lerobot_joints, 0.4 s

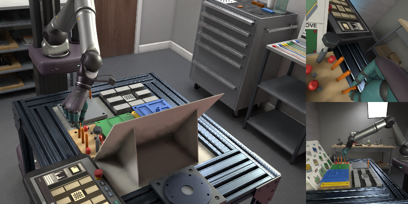R joints -13 45 -28 75 -14 40 61, 685 -118 921, 0 0 -100, 58 -82 0, 0, tips 15 36 124, 18 55 125, 7 44 67, -10 40 59, -21 39 54. Torso joints 616. Base. Camera 1597 -443 1643, -69 49 -53, 53 84 9
{"j1.pos": -13.3, "j2.pos": 45.2, "j3.pos": -28.0, "j4.pos": 75.1, "j5.pos": -14.0, "j6.pos": 39.8, "j7.pos": 60.7, "grip.pos": 0, "thumb_x.pos": 15.2, "thumb_y.pos": 35.6, "thumb_z.pos": 124.0, "index_x.pos": 17.7, "index_y.pos": 54.6, "index_z.pos": 125.2, "middle_x.pos": 6.6, "middle_y.pos": 44.0, "middle_z.pos": 66.6, "ring_x.pos": -9.8, "ring_y.pos": 39.9, "ring_z.pos": 59.2, "little_x.pos": -20.8, "little_y.pos": 38.7, "little_z.pos": 53.8, "t1.pos": 615.7, "forward.pos": 0.0, "left.pos": 0.0, "turn_left.pos": 0.0}

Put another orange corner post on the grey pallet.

{"j1.pos": -13.4, "j2.pos": 44.8, "j3.pos": -28.0, "j4.pos": 74.9, "j5.pos": -14.0, "j6.pos": 40.3, "j7.pos": 60.5, "grip.pos": 0, "thumb_x.pos": 17.0, "thumb_y.pos": 51.1, "thumb_z.pos": 118.1, "index_x.pos": 19.4, "index_y.pos": 38.8, "index_z.pos": 118.2, "middle_x.pos": 6.7, "middle_y.pos": 44.5, "middle_z.pos": 62.9, "ring_x.pos": -9.8, "ring_y.pos": 41.0, "ring_z.pos": 56.9, "little_x.pos": -20.9, "little_y.pos": 40.2, "little_z.pos": 51.9, "t1.pos": 615.7, "forward.pos": 0.0, "left.pos": 0.1, "turn_left.pos": 0.0}
